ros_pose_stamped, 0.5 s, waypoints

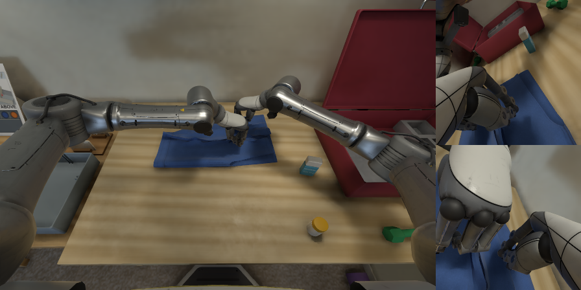R 685 -96 870, 5 10 -99, 47 88 11, 0, tips 20 57 130, 27 59 137, 6 45 130, -11 56 132. L 588 -74 865, 1 -9 -100, -18 98 -9, 0, tips 19 -53 131, 26 -58 136, 5 -43 129, -11 -55 131. Base. Head 0 50. Camera 134 -1 1404, 63 0 -77, 0 -100 0
right_pose: {position: {x: 0.6851, y: -0.0964, z: 0.8699}, orientation: {x: 0.241, y: 0.969, z: 0.052, w: 0.010}}
right_gripper: {position: 0.0000}
right_thumb: {thumb_x: 0.0200, thumb_y: 0.0569, thumb_z: 0.1298}
right_index: {index_x: 0.0274, index_y: 0.0594, index_z: 0.1368}
right_middle: {middle_x: 0.0057, middle_y: 0.0448, middle_z: 0.1297}
right_ring: {ring_x: -0.0114, ring_y: 0.0556, ring_z: 0.1315}
left_pose: {position: {x: 0.5876, y: -0.0741, z: 0.8653}, orientation: {x: -0.090, y: 0.995, z: -0.044, w: 0.003}}
left_gripper: {position: 0.0000}
left_thumb: {thumb_x: 0.0192, thumb_y: -0.0527, thumb_z: 0.1312}
left_index: {index_x: 0.0258, index_y: -0.0580, index_z: 0.1365}
left_middle: {middle_x: 0.0052, middle_y: -0.0425, middle_z: 0.1290}
left_ring: {ring_x: -0.0114, ring_y: -0.0554, ring_z: 0.1313}
base: {forward: 0.0000, left: 0.0000, turn_left: 0.000}
head: {pan: 0.000, tilt: 0.881}

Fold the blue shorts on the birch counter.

right_pose: {position: {x: 0.6837, y: -0.0946, z: 0.8500}, orientation: {x: 0.241, y: 0.969, z: 0.052, w: 0.011}}
right_thumb: {thumb_x: 0.0215, thumb_y: 0.0768, thumb_z: 0.1177}
right_index: {index_x: 0.0204, index_y: 0.0353, index_z: 0.1255}
right_middle: {middle_x: 0.0057, middle_y: 0.0453, middle_z: 0.1299}
right_ring: {ring_x: -0.0114, ring_y: 0.0557, ring_z: 0.1316}
left_pose: {position: {x: 0.5838, y: -0.0775, z: 0.8372}, orientation: {x: -0.090, y: 0.995, z: -0.044, w: 0.004}}
left_thumb: {thumb_x: 0.0239, thumb_y: -0.0864, thumb_z: 0.1085}
left_index: {index_x: 0.0186, index_y: -0.0297, index_z: 0.1214}
left_middle: {middle_x: 0.0053, middle_y: -0.0427, middle_z: 0.1288}
left_ring: {ring_x: -0.0112, ring_y: -0.0556, ring_z: 0.1313}
